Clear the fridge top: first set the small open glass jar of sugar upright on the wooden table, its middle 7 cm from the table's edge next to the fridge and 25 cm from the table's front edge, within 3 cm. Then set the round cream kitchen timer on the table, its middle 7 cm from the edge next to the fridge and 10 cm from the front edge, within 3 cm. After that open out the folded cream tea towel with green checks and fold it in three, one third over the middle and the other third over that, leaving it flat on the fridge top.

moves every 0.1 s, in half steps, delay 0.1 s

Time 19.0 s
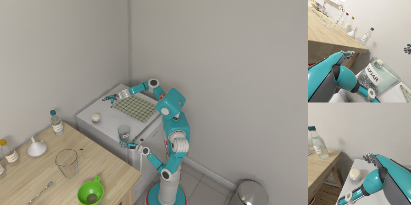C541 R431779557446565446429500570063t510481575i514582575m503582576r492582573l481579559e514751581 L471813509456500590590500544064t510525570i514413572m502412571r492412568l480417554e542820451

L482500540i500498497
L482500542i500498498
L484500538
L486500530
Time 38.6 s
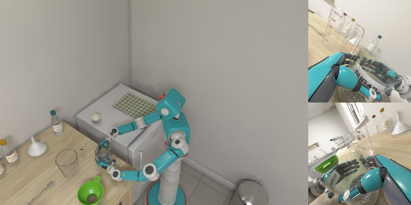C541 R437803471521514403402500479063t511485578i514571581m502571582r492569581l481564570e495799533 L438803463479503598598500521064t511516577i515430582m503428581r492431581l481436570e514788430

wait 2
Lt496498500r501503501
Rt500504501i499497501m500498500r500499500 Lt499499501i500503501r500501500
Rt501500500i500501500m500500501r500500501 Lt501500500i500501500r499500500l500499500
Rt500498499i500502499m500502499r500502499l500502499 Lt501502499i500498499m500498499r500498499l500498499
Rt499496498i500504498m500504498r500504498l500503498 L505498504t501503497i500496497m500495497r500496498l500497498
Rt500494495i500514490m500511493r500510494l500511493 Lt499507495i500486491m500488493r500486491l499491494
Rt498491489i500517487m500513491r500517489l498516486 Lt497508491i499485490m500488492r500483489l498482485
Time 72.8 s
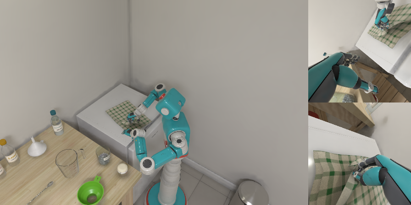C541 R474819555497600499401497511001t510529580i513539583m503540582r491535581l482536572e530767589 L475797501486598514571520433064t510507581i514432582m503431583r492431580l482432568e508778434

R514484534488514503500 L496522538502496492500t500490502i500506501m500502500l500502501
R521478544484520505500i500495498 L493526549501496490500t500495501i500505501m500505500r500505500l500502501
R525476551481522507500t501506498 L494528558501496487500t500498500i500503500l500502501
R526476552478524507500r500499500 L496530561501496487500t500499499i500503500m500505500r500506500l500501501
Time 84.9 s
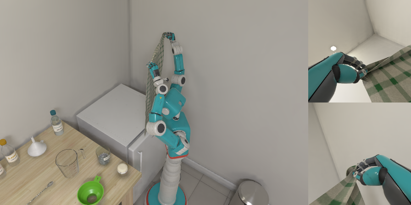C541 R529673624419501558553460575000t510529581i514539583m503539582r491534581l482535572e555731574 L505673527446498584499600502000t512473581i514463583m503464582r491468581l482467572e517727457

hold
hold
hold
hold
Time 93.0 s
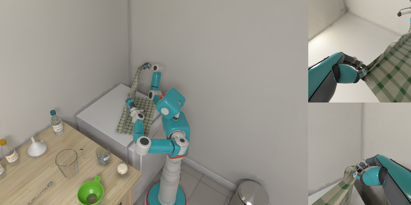C541 R492753637418557505496485599000t510528581i514539582m503538582r491534581l482535572e518778585 L475754537457540581518592465000t512473581i514463583m503465582r491469581l482467572e501760449

R559554489495480482500 L556556488490528495500
R560552490497478481500 L556556488485528495500
R560552490500478481500 L556554488483530496500
R557550490501478483500 L556552491483530496500
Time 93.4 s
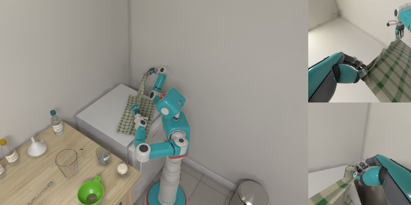C541 R504765635426567492479489597001t511528581i514538582m503538582r491534581l482535572e520780585 L487766535476549584513587453000t512473581i514462583m503465582r491469581l482467572e502766444

R547542492503482486500 L547542492486524497500
R536532494502486489500 L536532494489520498500
R530530495501488490500e521514503 L531528492490516499500
R532530494501486490500e544528506 L533528493490516499500
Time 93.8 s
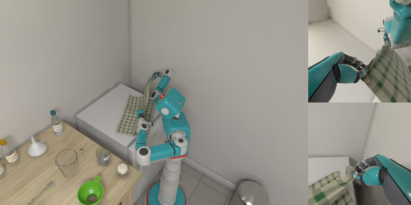C541 R512774633434573484467490594001t511528581i514538582m503538582r491534581l482535572e523781586 L495774534490556582506583444000t512472581i514462583m503465582r491469581l482467572e503769442

R542538492501484487500e567538505 L543538494487522499500
R554548492502480485500e574536501 L551546491485528498500
R558554491502480485500e566530496 L555550489483528499500
R557554490503480486500e557526493 L554552487481528500500
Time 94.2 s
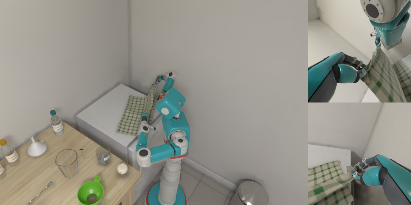C541 R522784631444580477453493588001t511528581i514538582m503538582r491534581l482535572e537789586 L505784532505565576496576435000t512472581i514462583m503465582r491469581l482467572e503772441

R557552490506482487500t500508497e550522490 L552552489481526503500
R558552487505482490500e551520487 L552550489479524504500
R558554487506482491500e553520483 L552548489480522506500
R557554490506484491500e557516481 L553548490482522505500
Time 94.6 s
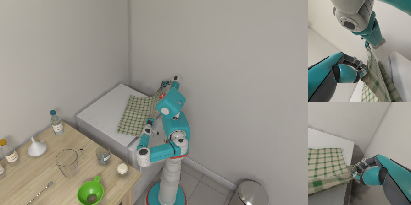C541 R534795629454585473442494581001t511527581i514538582m503537582r491534581l482535572e548794583 L516795530515575564482566427000t512472581i514461583m503465582r491469581l482467572e503771443

R556552491506484491500e555510482 L551548491482522505500i500508497
R550548492505486492500e549504483 L547544492482520505500
R536536494503490493500e535500488 L535532492486514504500
R525524494502492496500e521498492 L522520493491510501500
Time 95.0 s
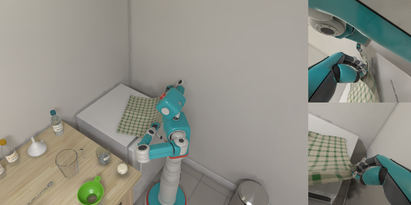C541 R544805627461588472434494575001t512527582i514538582m503537581r491534581l482535572e558795579 L526805528521583552470556423000t513472581i514461583m503465582r491469581l482467572e501769448

R511512495 L511510495
hold
hold
hold
R502500499
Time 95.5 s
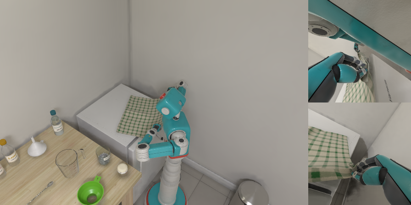C541 R546807627462588472432494573001t512527582i514538582m503537581r491534581l482535572e560795578 L527806528522584550468555423000t513472581i514461583m503465582r491469581l482467572e501770449

R504506500 L503502498
R506514498 L506510498
R511524498e514502491 L510516496
R515532498e521502489 L512520497
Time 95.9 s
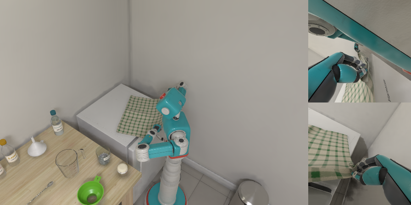C541 R547810627462588472432494573001t512527582i514538582m503537581r491534581l482535572e561796577 L528808528522584550468554423000t513472581i514461583m503465582r491469581l482467572e501771449

R517528497e518500491 L511518498
R512518497 L509512499
R506508498t498506498i500496499r500501500l500501500 Lt498496499i499506498m501500500r500498500l499498500
Rt498500500i500499500m500501501r500504500l500504500 Lt498502501i499502499m500497501r500494500l500496500
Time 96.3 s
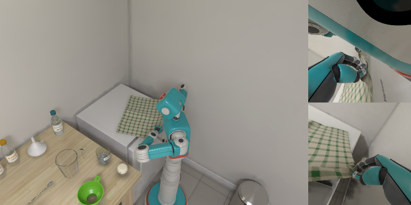C541 R549815627462588472432494573001t512527582i514538582m503537581r491534581l482535572e563796575 L529811528522584550468555423000t512472581i514461583m503465582r491469581l482467572e501773449

Rt498496500i500501500m500502501r500505500l500505500 Lt497506501i500500499m500496501r500495499l500493500
Rl500505500 Lm499496501r500493500l500495500
Rt497497500 Lt498505500m500498500l500495500
Rt498492500i500506500m500506500r500507500l500506500 Lt500507500i500494500m500494500r500492500l499493500
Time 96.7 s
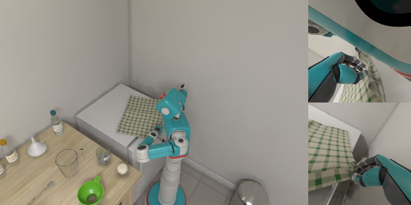C541 R549815627462588472432494573007t510522582i514539582m503539582r491539581l482541572e563796576 L529811528522584550468555423007t510477582i514461582m502461583r491461580l482460572e501773449

Rt499490500i500509500m500510500r500510500l499509500 L502500499t500510500i500490500m500491500r500490500l500492500
Rt500492500r501508500l500508500 Ll500492500
Lt500505500m500495500
Ll500497500
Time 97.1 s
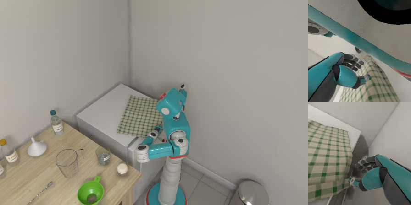C541 R549815627462588472432495573025t509513582i514548582m503549582r492548581l482550572e563796576 L529811528522584550468555423025t510486582i514452582m502452583r491452580l482451572e501774449

hold
Rt500495500i500506500m500505500r500506500l500506500 Lt500506500i500495500m500494500r500494500l500494500
R498496497502498499500t500494500i500507500m500506500r500507500l500505500 L497498499500494500500t500506500i500494500m500493500r500493500
R492494498505494497500l500505500e503498501 L489496502498488501500m500495500l500495500
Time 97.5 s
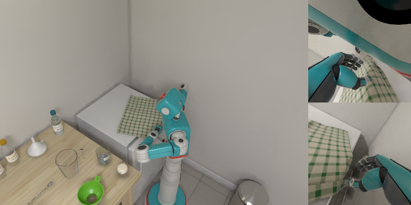C541 R549815627463589472432494573033t509510582i514553583m503553583r492553581l482554572e563796576 L529811528521584550469555422034t510491582i514448582m503447583r491447580l482446572e501773449

R484490501507490496500t501496500i500503500m500504500r500504499l500504500 L482494505497480499500t500504500i500496500m500497500r501497500l500496500
R479486501508486495500e505490504 L475492506496472498500
R475484502512484493500 L470492509494466499500r500499500
R475484502512484493500t500499500 L467492511494462499500e494454525
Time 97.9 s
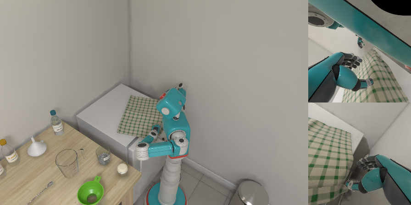C541 R544812627470592475425493566040t510506582i514556583m503556583r492557580l482558572e564795576 L523810530513585551485552416041t510494582i514444582m503444583r492444580l482442572e500768451

R472482501513484494500 L467490511494462499500
R472480501512482493500 L466488510494462499500
R472482501512482493500 L465490508494462499500
R472486501512484493500 L464494506494462499500t500498500i500501500r500502500l500502500
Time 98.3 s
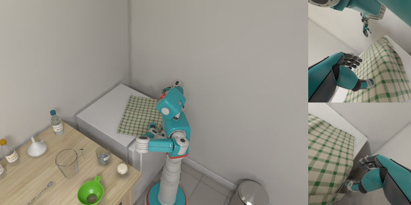C541 R539809628477595479418493557041t510505582i514556583m503557583r492557580l482558572e563794577 L516808532501587549507549413041t510495582i514444582m503444583r491443580l482442572e500761456

R471494502513484494500 L465500508496462500500t500492500i500504500m500502500e499496522
R471504502513482494500 L463508509496462500500t500495500i500505500m500505500r500504500l500503500e496510517
R469516503512482493500 L461518510494464499500t500496500i500503500m500502500r500504500l500504500e496524519
R469524503512484493500 L461526510494464499500t501492499i500505500m500503499r500507500l500507500e497534521
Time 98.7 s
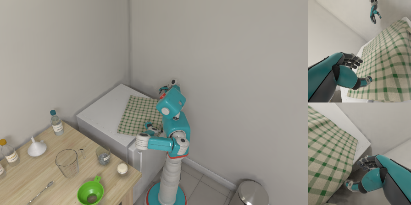C541 R532810629485598486410493544041t510505582i514556583m503557583r492557580l482558572e559793579 L506810534488589543534545417032t510489582i514448582m503448583r491447580l482446572e500761461

R468530501512484493500 L460530511494462499500t500499500i500501500m500501500e497540521
R468532501512484493500 L459530514493462500500t500495500i500503500m500503500r500505500l500505500e499544524
R468530501512482493500 L457530515493462500500i500504500m500504500r500505500e502546529
R467528500510482494500 L459530514494462499500i500510500m500510500r500505500l500504500e505544530
